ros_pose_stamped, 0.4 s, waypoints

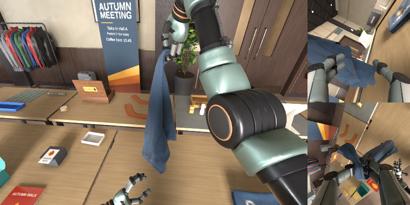R 689 16 1572, 50 25 -83, -69 -46 -56, 0, tips 0 -6 143, 12 8 144, -12 9 145. L 506 87 1025, 63 -77 8, -25 -30 -92, 66, tips 0 42 146, 12 -41 146, -12 -41 147. Base. Head 6 32. Camera 144 10 1700, 85 8 -53, 10 -100 0
right_pose: {position: {x: 0.6892, y: 0.0157, z: 1.5716}, orientation: {x: -0.838, y: 0.460, z: -0.169, w: 0.239}}
right_gripper: {position: 0.0000}
right_thumb: {thumb_x: 0.0000, thumb_y: -0.0061, thumb_z: 0.1425}
right_index: {index_x: 0.0115, index_y: 0.0076, index_z: 0.1442}
right_middle: {middle_x: -0.0115, middle_y: 0.0086, middle_z: 0.1449}
left_pose: {position: {x: 0.5057, y: 0.0869, z: 1.0254}, orientation: {x: -0.345, y: 0.582, z: -0.729, w: 0.107}}
left_gripper: {position: 0.0659}
left_thumb: {thumb_x: 0.0000, thumb_y: 0.0419, thumb_z: 0.1456}
left_index: {index_x: 0.0115, index_y: -0.0412, index_z: 0.1465}
left_middle: {middle_x: -0.0115, middle_y: -0.0410, middle_z: 0.1467}
base: {forward: 0.0000, left: 0.0000, turn_left: 0.000}
head: {pan: 0.099, tilt: 0.551}

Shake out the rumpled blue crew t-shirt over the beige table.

right_pose: {position: {x: 0.6890, y: 0.0210, z: 1.5728}, orientation: {x: -0.838, y: 0.460, z: -0.169, w: 0.240}}
right_thumb: {thumb_x: 0.0000, thumb_y: 0.0124, thumb_z: 0.1315}
right_index: {index_x: 0.0115, index_y: -0.0076, index_z: 0.1369}
right_middle: {middle_x: -0.0115, middle_y: -0.0065, middle_z: 0.1371}
left_pose: {position: {x: 0.5163, y: 0.0800, z: 1.0278}, orientation: {x: -0.261, y: 0.626, z: -0.705, w: 0.209}}
left_gripper: {position: 0.0667}
left_thumb: {thumb_x: 0.0000, thumb_y: 0.0422, thumb_z: 0.1456}
left_index: {index_x: 0.0115, index_y: -0.0408, index_z: 0.1467}
left_middle: {middle_x: -0.0115, middle_y: -0.0417, middle_z: 0.1467}
